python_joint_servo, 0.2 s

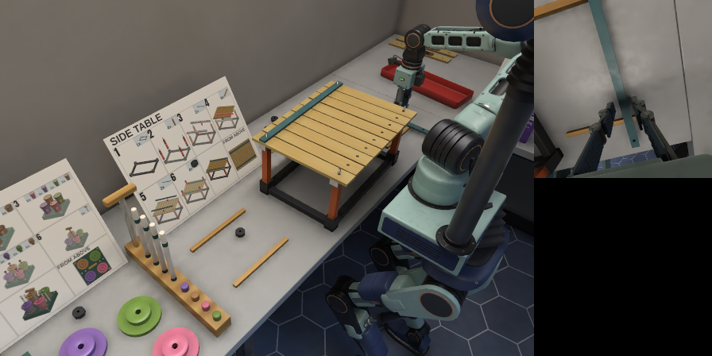R joints 105 64 82 108 -67 75 0, 322 -361 46, 0 0 -100, -1 -100 0, 36. Torso joints 275. Base. Camera -172 908 880, 49 -55 -67, -75 -67 0
arm.servo_j([1.826, 1.124, 1.436, 1.892, -1.174, 1.316, -0.003])
arm.gripper.move(0.036)
torso.move(0.275)
base.move(0.000, 0.000, 0.000)

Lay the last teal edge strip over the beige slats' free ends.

arm.servo_j([1.822, 1.131, 1.421, 1.897, -1.186, 1.302, 0.003])
